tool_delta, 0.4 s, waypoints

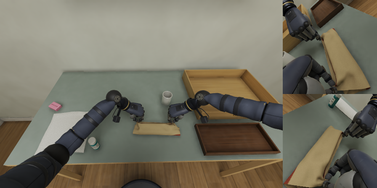R 183 635 346, -2 100 0, -100 -2 -2, 0, tips 16 40 122, 17 54 123, 7 45 63, -10 43 56, -22 42 51. L -21 632 351, 2 100 0, -100 2 -2, 0, tips 15 -40 123, 17 -54 124, 7 -45 63, -10 -43 56, -22 -42 51. Base. Head 0 49. Camera 674, 0 75 66, 100 0 0

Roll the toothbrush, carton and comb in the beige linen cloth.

R511498472500500500500t501511496i502490496m500500500r500500500l500500500 L513503473500500500500t501488496i502512495m500500500r500500500l500500500 B500500500
